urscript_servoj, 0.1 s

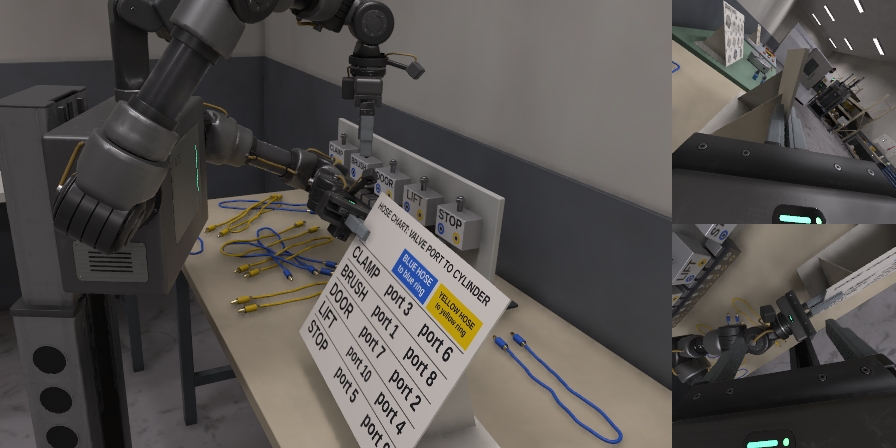R joints 151 -9 -124 83 -50 65 -172, 456 32 398, 0 0 -100, 0 -100 0, 110. L joints 62 29 -76 127 -5 -26 98, 462 -84 261, 34 -94 0, -82 -29 50, 3. Torso joints 674. Base. Camera 404 -1105 687, 0 93 -37, 100 1 3
servoj([2.6410, -0.1624, -2.1592, 1.4463, -0.8658, 1.1360, -3.0046]) # right
rq_move(0) # right
servoj([1.0783, 0.5026, -1.3240, 2.2171, -0.0912, -0.4501, 1.7098]) # left
rq_move(249) # left
set_torso([0.674])
set_base([0.000, 0.000, 0.0000])

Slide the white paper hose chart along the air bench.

servoj([2.6414, -0.1622, -2.1574, 1.4470, -0.8661, 1.1351, -3.0031]) # right
servoj([1.0331, 0.3152, -1.3235, 2.1532, -0.0615, -0.5851, 1.6231]) # left
rq_move(255) # left
set_base([0.000, 0.000, 0.0001])
